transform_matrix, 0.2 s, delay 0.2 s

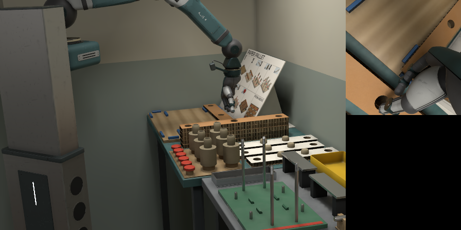R 407 -469 84, -46 -38 -80, 60 53 -60, 13, tips 22 11 127, 20 37 110, 5 40 64. Base. Camera -1253 -1202 563, 83 49 -25, 50 -87 -6
matrix: -0.653 0.600 -0.463 0.407 0.758 0.528 -0.384 -0.469 0.014 -0.601 -0.799 0.084; gripper: 0.013; thumb: 0.022 0.011 0.127; index: 0.020 0.037 0.110; middle: 0.005 0.040 0.064
base: 0.000 0.000 0.000

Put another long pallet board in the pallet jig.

matrix: -0.649 0.603 -0.464 0.407 0.760 0.525 -0.382 -0.469 0.013 -0.601 -0.799 0.071; middle: 0.005 0.039 0.065
base: 0.000 0.000 -0.001
